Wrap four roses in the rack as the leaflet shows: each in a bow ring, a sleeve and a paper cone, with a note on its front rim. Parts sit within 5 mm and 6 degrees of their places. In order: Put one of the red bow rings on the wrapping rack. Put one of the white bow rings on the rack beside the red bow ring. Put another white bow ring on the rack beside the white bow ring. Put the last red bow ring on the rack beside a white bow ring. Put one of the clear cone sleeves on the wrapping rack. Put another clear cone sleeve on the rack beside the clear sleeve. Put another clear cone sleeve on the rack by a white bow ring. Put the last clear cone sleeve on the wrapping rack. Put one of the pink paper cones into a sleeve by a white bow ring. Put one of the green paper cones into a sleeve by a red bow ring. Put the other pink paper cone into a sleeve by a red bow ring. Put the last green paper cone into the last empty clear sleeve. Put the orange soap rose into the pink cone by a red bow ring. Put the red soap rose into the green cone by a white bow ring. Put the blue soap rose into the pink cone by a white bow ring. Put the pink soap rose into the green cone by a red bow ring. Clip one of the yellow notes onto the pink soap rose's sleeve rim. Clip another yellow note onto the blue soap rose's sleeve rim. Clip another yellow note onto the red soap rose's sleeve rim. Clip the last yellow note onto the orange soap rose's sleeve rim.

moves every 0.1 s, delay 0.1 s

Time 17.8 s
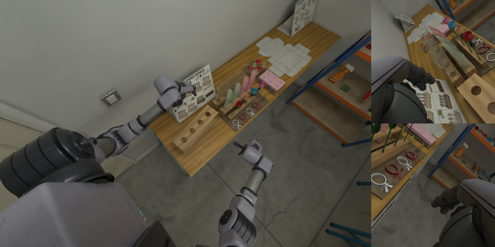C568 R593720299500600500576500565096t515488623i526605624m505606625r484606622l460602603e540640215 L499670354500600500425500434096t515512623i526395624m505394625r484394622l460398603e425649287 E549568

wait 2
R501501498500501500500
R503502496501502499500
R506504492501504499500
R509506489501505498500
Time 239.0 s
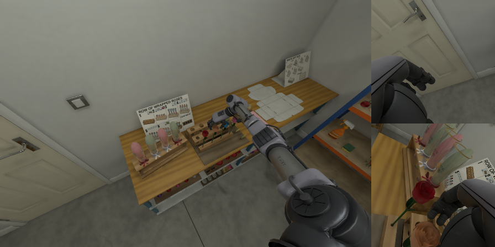C553 R552695392498600499400498496050t515515624i523580626m505580625r489540566l473538560e580621321 L381674217500600500574500433096t515512623i526395624m505394625r484394622l460398603e457652151 E452552

Rt500510500i499489500m500489500
Rt500502501i500499500m500495500
Rt501502499i500498499m500500499
Rt501506499i500498499m500500499r500500497l500500498
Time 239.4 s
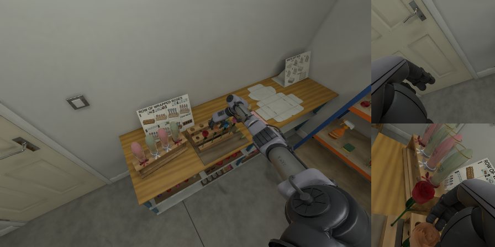C552 R552695392498600499400498496038t515519625i523573626m505571626r489540566l473538560e580621321 L381674217500600500574500433096t515512623i526395624m505394625r484394622l460398603e457652151 E452552

hold
Rt500507499i500495499m500496499r500500497l500500497
Rr500500497
hold
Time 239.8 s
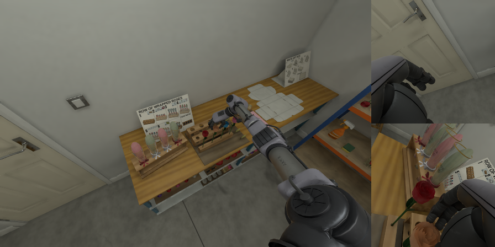C553 R552695392498600499400498496037t515520624i523573625m505572625r489540563l473538557e580621321 L381674217500600500574500433096t515512623i526395624m505394625r484394622l460398603e457652151 E452552

Rt501506499r500501498l500500498
hold
hold
Ri500496500m500498500r500501499l500501499
hold
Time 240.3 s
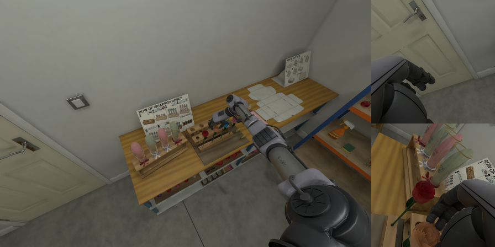C553 R552695392498600499400498496038t515520624i523573626m505572626r488542559l473539554e580621321 L381674217500600500574500433096t515512623i526395624m505394625r484394622l460398603e457652151 E452552

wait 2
R500497500
R500493500
R501488501
R501486501
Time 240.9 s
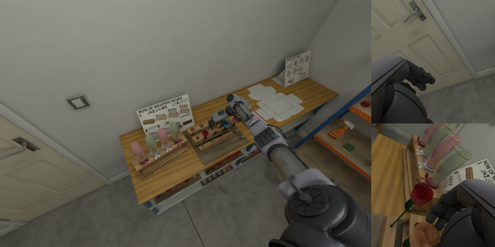C553 R552693392498600499400498496038t515520624i523573626m505572626r488542559l473539554e582621320 L381674217500600500574500433096t515512623i526395624m505394625r484394622l460398603e457652151 E452552

R500483501
R500481500
R500477500
R501473501
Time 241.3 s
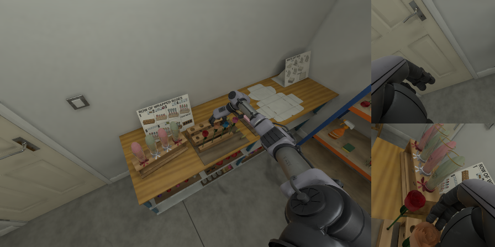C553 R552685392498600499400498496038t515520624i523573626m505572626r488542559l473539554e587619319 L381674217500600500574500433096t515512623i526395624m505394625r484394622l460398603e457652151 E452552

R499469502
R497466502
R493466504
R490465506500499501500
